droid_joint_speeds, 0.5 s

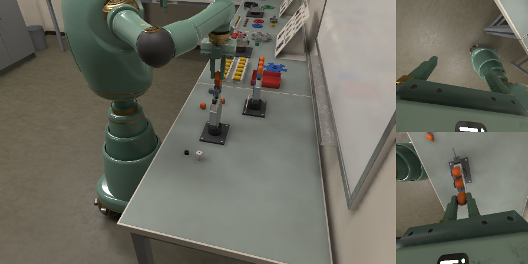R joints 105 83 -94 128 -125 116 -54, 343 -369 269, 0 -1 -100, 87 -50 0, 21. L joints -33 79 57 128 151 -142 87, 292 437 304, 0 0 -100, 0 -100 0, 110. Torso joints 368. Base. Camera 46 -1212 711, 21 76 -61, 97 -26 0

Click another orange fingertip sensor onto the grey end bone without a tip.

[-0.17, 0.02, -0.07, 0.03, -0.04, -0.25, 0.13, 1.00, 0.00, 0.00, 0.00, 0.00, 0.00, 0.00, 0.00, 0.00, 0.000, 0.000, 0.000, 0.000]
